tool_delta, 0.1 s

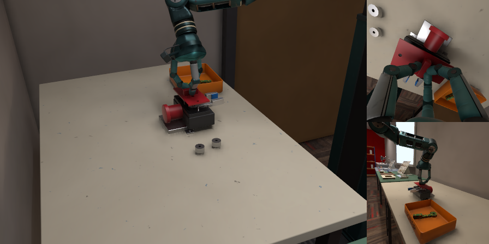R 2 431 967, 0 100 0, -33 0 94, 7, tips 0 -23 151, 5 3 146, -5 3 146. Base. Camera 535, -2 49 87, 100 3 0

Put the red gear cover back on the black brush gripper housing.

R499500501499500500534t500545466i466480460m533481462 B500500500
